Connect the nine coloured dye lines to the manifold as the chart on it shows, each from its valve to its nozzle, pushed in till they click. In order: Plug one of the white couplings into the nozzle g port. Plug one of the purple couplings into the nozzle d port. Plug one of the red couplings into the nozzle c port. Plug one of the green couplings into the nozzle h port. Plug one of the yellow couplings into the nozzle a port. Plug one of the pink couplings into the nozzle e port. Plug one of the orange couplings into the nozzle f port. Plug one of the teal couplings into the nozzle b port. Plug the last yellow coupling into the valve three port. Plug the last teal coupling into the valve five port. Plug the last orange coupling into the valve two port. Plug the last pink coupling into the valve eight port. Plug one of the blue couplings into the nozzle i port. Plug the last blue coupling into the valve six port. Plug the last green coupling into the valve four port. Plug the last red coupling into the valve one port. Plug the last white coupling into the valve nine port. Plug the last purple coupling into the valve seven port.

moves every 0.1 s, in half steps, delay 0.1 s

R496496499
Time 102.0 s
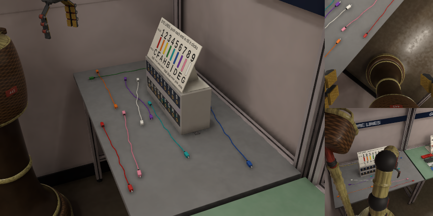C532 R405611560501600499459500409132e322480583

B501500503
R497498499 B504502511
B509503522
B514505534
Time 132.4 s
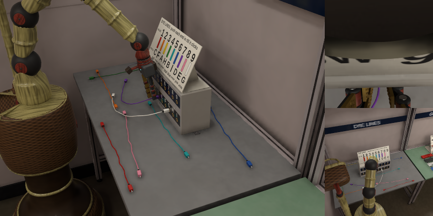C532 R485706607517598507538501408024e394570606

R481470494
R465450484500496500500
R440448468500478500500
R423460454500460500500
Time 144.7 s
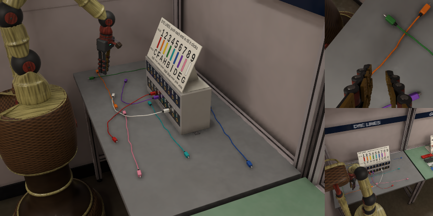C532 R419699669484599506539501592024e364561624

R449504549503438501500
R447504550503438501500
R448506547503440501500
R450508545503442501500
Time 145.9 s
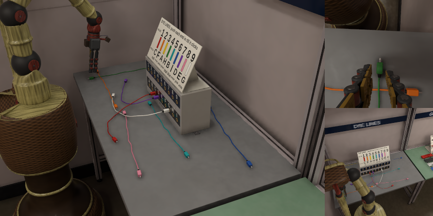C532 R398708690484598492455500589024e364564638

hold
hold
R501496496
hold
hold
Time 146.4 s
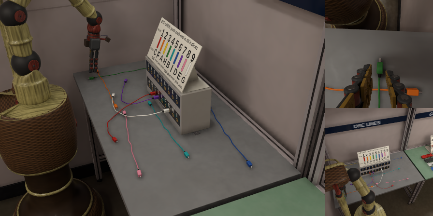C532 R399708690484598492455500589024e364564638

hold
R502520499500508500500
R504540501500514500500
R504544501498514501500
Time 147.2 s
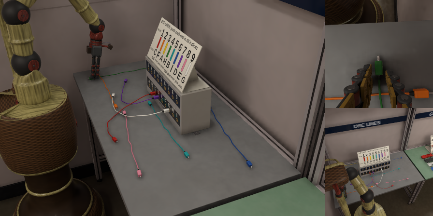C532 R400718691483598494463500593024e369569644

hold
hold
hold
R497496499500502500476
hold
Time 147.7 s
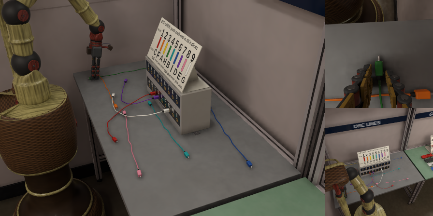C532 R400719691484598494464500593024e370569644

hold
hold
hold
hold
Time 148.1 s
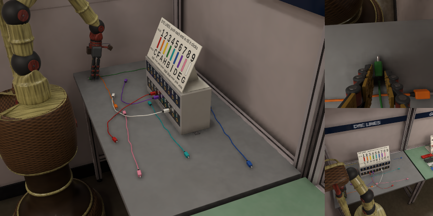C532 R400719691483598494464500593017e370569644

hold
hold
hold
hold
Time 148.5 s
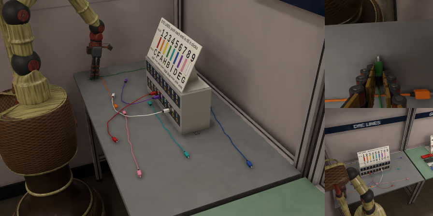C532 R400719691483598494464500593013e370569644

hold
hold
R499474496
R500448494
R501420483500510500500
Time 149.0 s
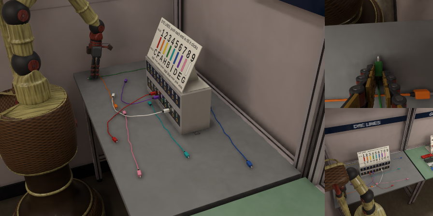C532 R400717691483598494464500593013e369568643

R502406468500522500500
R503396453498536501500
R505394439498544501500
R505396433498548501500
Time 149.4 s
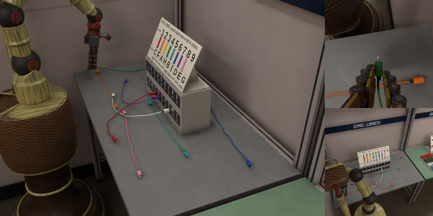C532 R400699685483599497479499598013e359561629

R503398429498550501500
R503398429496552501500
R505398428496552501500
R509402427496554501500
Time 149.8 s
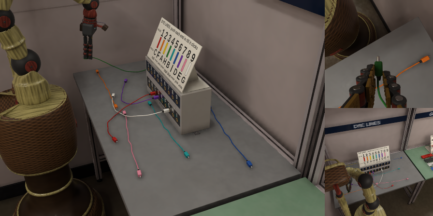C532 R401677670483599504515499599013e343556611

R512408424496556501500
R519420420496556501500
R529436418498556501500
R539458417498558501500
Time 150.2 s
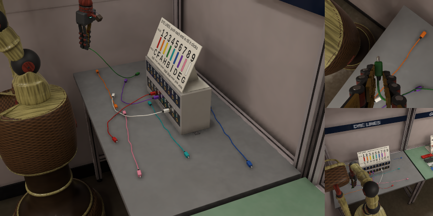C532 R403658654486598510553499585013e327555602

R549476414496558501500
R559496412496558501500
R568512413497558499500
R575530415497556499500
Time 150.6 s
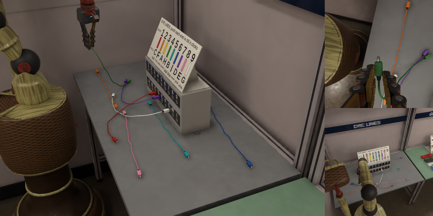C532 R413653637490598515583500556013e323555606

R577540417497556499500
R577546417496554499500
R577546417496554499500
R577546417497554499500
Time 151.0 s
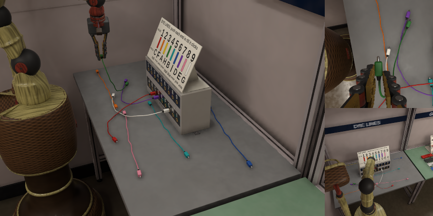C532 R429661620496598518598501519013e336554610

R576548419497554497500
R576548419497552497500
R576546419497552499500
R577546421497554499500
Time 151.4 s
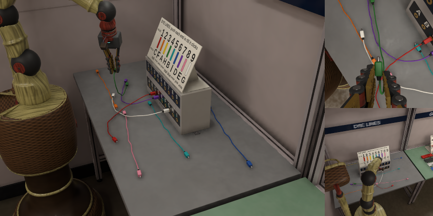C532 R446671603503598518598501481013e353556608

R577548421497554499500
R577548421497554497500
R577548421497554497500
R577546423497552499500
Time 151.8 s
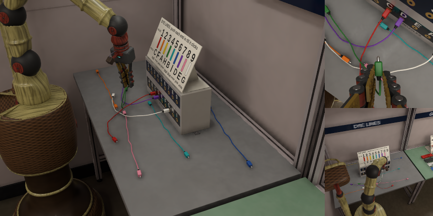C532 R462681586509598515584501445013e370560601

R578548425497552499500
R579550427497552497500
R579554433497550497500
R576554451497540499500
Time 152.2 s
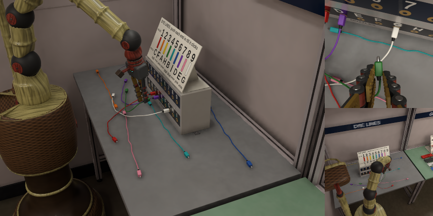C532 R479692570513599511557501418013e387567593

R570556470499530498500
R554548492499518496500
R534536505
R515516507
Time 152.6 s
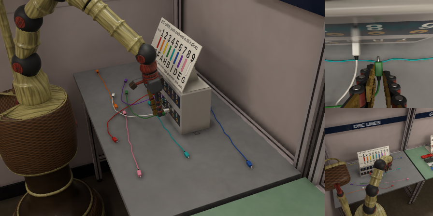C532 R494704563515599507538501407013e401576588

hold
Re515500495
hold
hold
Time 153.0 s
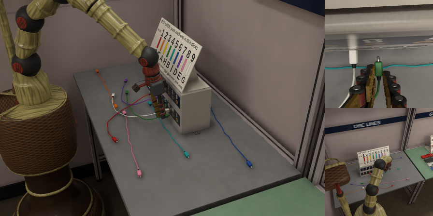C532 R496706563517598506537500407013e403577588

hold
hold
hold
hold
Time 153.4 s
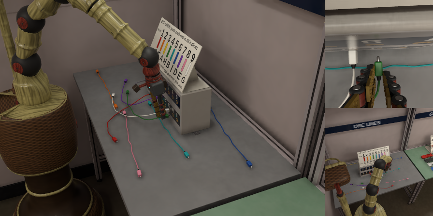C532 R496706563516598507537500407013e404577587

hold
hold
hold
R503494503501500497500
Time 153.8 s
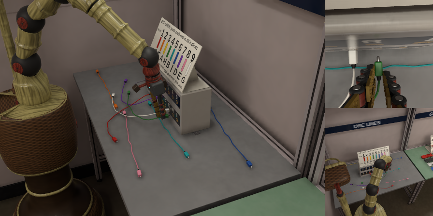C532 R496706563516598507537500407013e404577587

R508494506502500495500
R511498507
R511502509
R513500508
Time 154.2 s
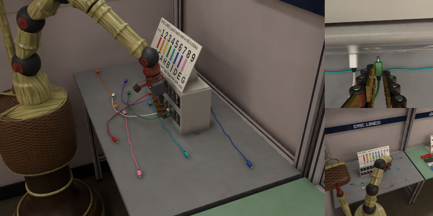C532 R498706564518598508537500407013e404578587

R513496508
R515496507
R522496509
R522496509
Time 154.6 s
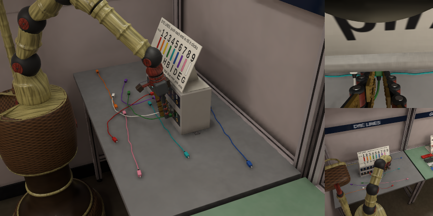C532 R500707565517598507537501407013e406579588

R520496508
R505494502
R497494499
R496494499
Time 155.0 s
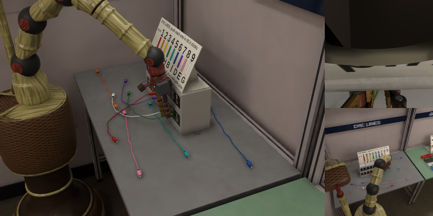C532 R502707566517598507537501407013e408580588

hold
hold
R496494501499500498511
hold
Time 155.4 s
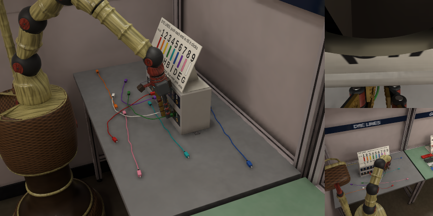C532 R502707566518598508537500407013e407579588

hold
hold
hold
hold
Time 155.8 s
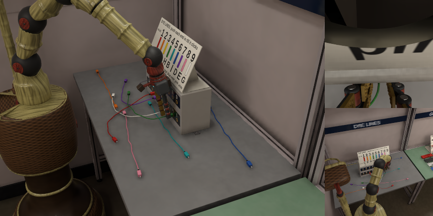C532 R501706566518598507537500407024e406579588

R490484497
R473460490
R455442505500496500500
R437438538500488500500
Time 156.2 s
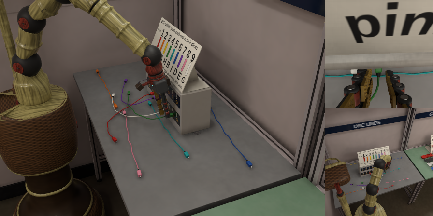C532 R499703565518598507537500407024e403577588

R430450575498480501500
R432466599498476501500
R436482611498474501500
R439488614499474503500
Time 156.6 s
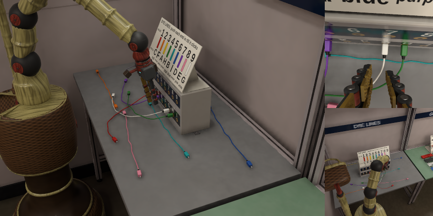C532 R486693578518598508548498412024e389567596

R439490614501472502500
R440490616500472500500
R441490617500474500500
R441490617500474500500
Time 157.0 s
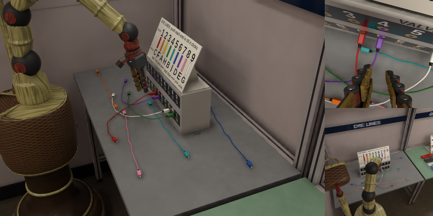C532 R474692602517598510564497424024e378562605

R441492617501472502500
R442492615501472502500
R442490615500472500500
R442490615500472500500
